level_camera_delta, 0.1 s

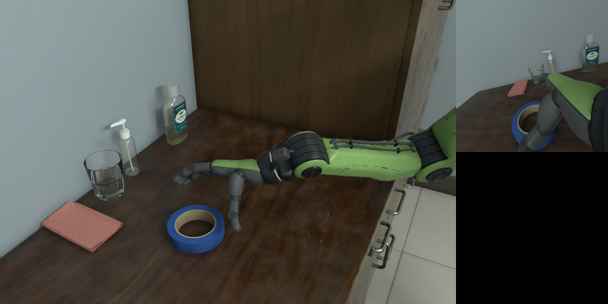R -71 533 627, -62 62 -49, -70 -14 70, 96, tips 15 -37 106, 21 130 107, 4 130 109, -12 130 105. Camera 596, -2 55 84, 100 4 0

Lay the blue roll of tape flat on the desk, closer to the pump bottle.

R493525495500497500500t500500501i500500500m500500500r500500500
